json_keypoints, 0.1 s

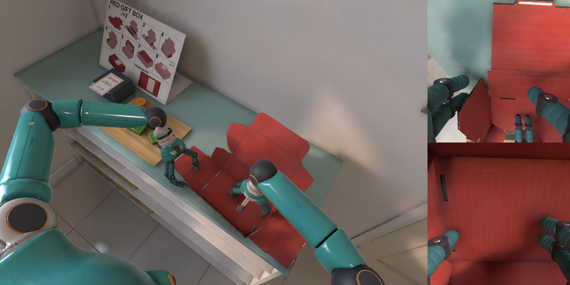R 508 -63 839, 5 1 -100, 2 100 1, 96, tips 0 -57 146, 12 56 147, -12 56 147. L 461 163 847, -6 -58 -81, 99 -10 0, 68, tips 0 43 146, 12 -42 147, -12 -42 147. Base. Camera 158 -110 1645, 49 29 -82, 59 -80 7
{"right": {"points": [503.0, -64.5, 959.0, 507.1, -121.1, 838.6, 509.7, -5.6, 839.7], "thumb": [0.0, -56.8, 145.9], "index": [11.5, 56.2, 146.7], "middle": [-11.5, 55.6, 147.1]}, "left": {"points": [468.3, 232.6, 944.3, 505.0, 158.6, 846.7, 417.4, 167.6, 846.7], "thumb": [0.0, 43.2, 145.7], "index": [11.5, -42.1, 146.6], "middle": [-11.5, -41.8, 146.5]}, "base": [0.0, 0.0, 0.000]}

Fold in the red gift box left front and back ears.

{"right": {"points": [503.5, -69.1, 948.6, 507.7, -126.4, 827.9, 510.0, -8.5, 829.6], "thumb": [0.0, -60.0, 146.0], "index": [11.5, 53.6, 147.5], "middle": [-11.5, 55.7, 147.1]}, "left": {"points": [487.8, 228.1, 944.4, 524.4, 153.8, 846.9, 436.4, 162.8, 847.1], "thumb": [0.0, 43.4, 146.0], "index": [11.5, -41.9, 146.9], "middle": [-11.5, -42.5, 146.5]}, "base": [0.2, -0.1, 0.000]}
